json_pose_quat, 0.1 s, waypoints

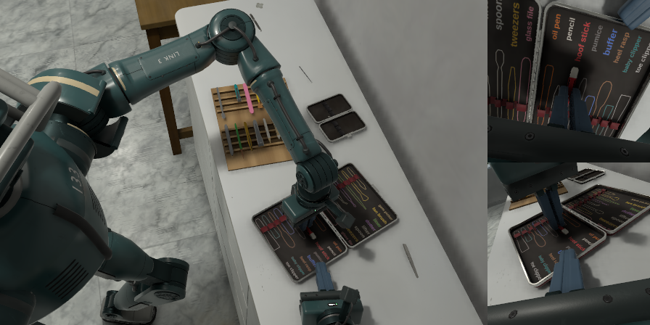R 536 100 818, -19 90 -39, 98 21 1, 0. L 494 204 807, 2 -2 -100, -76 -65 0, 5. Base. Camera 422 -244 1747, -8 52 -85, 99 16 1
{"right": {"position": [0.536, 0.100, 0.818], "rotation": [0.426, -0.522, -0.650, -0.350], "gripper": 0.000}, "left": {"position": [0.494, 0.204, 0.807], "rotation": [0.007, 0.909, -0.416, 0.013], "gripper": 0.005}, "base": [0.000, 0.000, 0.000]}

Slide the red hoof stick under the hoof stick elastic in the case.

{"right": {"position": [0.535, 0.099, 0.812], "rotation": [0.423, -0.525, -0.653, -0.345]}, "left": {"position": [0.485, 0.215, 0.807], "rotation": [0.002, 0.909, -0.416, 0.008], "gripper": 0.000}, "base": [0.000, 0.000, -0.001]}
